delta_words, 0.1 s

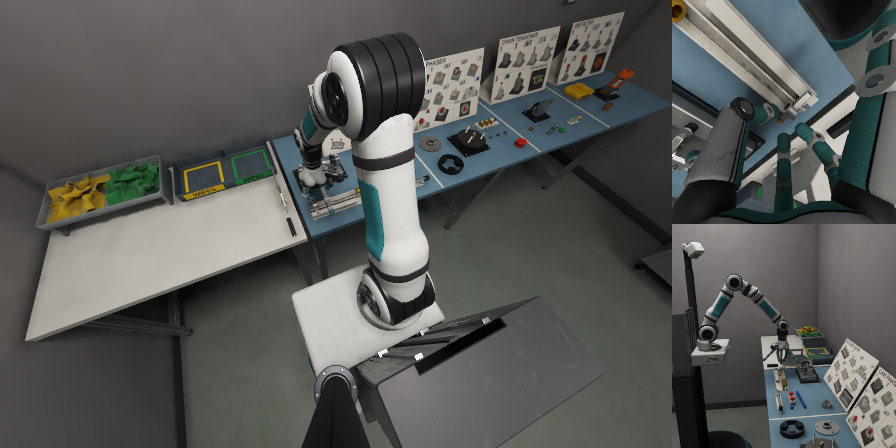R -72 691 531, 2 100 -6, -98 1 -22, 30, tips 0 -23 147, 113 -37 129, 13 18 147, -14 19 147, -113 -37 129. Base. Camera 783, 0 87 50, 100 0 0

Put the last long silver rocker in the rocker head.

R left 2 down 6 near 8 tipnear 1 ccw 9 close 1t500500500i500500500m500500500r500500500l500500500 B500500500
